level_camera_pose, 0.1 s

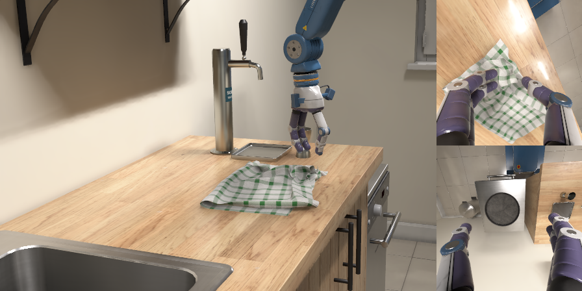R 375 6 1961, 0 100 0, -41 0 -91, 126, tips 0 -75 146, 12 74 147, -12 74 147. L 208 349 1407, 7 100 -4, 50 -6 -86, 40, tips 0 29 145, 12 -28 146, -12 -28 147. Camera 1340, -1 23 97, 100 4 0
R594502740500600500459500409126t500500500i500500500m500500500 L552587602507600496550494414040t500500500i500500500m500500500

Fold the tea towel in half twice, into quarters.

L550587594507600494549491413040
